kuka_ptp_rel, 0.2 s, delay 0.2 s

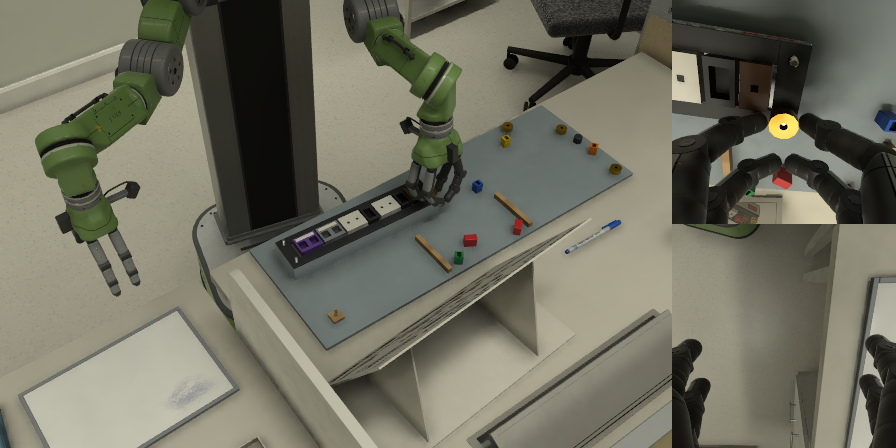R joints 35 -20 72 57 127 139 77, 407 -428 92, 0 0 -100, 97 25 0, 126, tips 18 -74 147, 18 74 147, -18 74 147, -18 -74 147. L joints -3 -29 69 66 40 -123 -29, 475 190 69, 14 4 -99, -28 96 0, 24, tips 19 19 146, 18 -21 146, -18 -9 143, -18 9 144. Torso joints 679. Base. Camera 1370 -361 1129, -63 24 -74, 37 93 -2

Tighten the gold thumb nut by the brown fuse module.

L: PTP_REL {A1 -0.12, A2 -0.17, A3 0.64, A4 -0.66, A5 -0.47, A6 -0.07, A7 3.70}
L: GRIP(21.8)
